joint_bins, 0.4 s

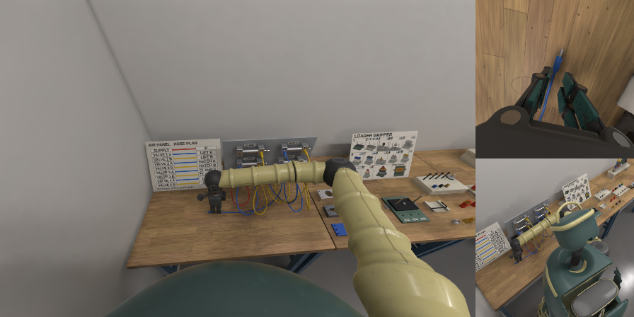R joints 75 15 80 108 -108 -78 0, 552 162 46, -1 6 -100, 100 9 0, 24. Torso joints 751. Head 6 43. Camera 133 8 804, 73 7 -68, 10 -100 0

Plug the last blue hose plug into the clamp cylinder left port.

125 128 127 126 125 129 127 54 129 128 128
